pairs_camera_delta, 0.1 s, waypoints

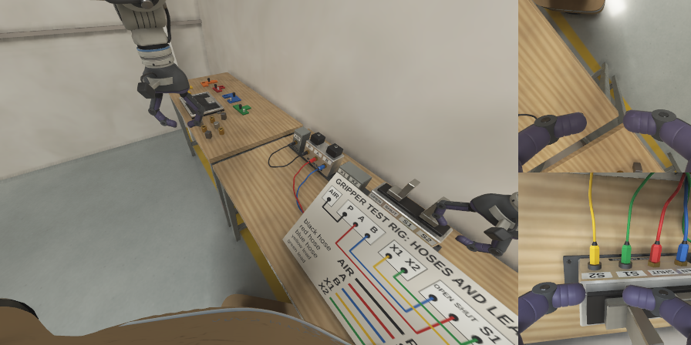R 474 148 434, -8 56 82, -50 -74 45, 29, tips 0 -23 130, 0 22 130. L -201 -120 459, 0 68 73, -100 -2 3, 28, tips 0 23 130, 0 -22 131. Base. Camera 1454, 0 -68 -73

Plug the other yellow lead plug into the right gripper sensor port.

R: position x=-21 y=-22 z=-49 rotation rx=-3.5 ry=+1.4 rz=-1.3 grip=-1 thumb thumb_x=+0 thumb_y=+0 thumb_z=+0 index index_x=+0 index_y=+0 index_z=+0 | L: position x=+1 y=+0 z=+0 rotation rx=+0.0 ry=+0.2 rz=-0.4 grip=-1 thumb thumb_x=+0 thumb_y=+0 thumb_z=+0 index index_x=+0 index_y=+1 index_z=+0 | base forward=+0 left=+0 turn_left=+0.0
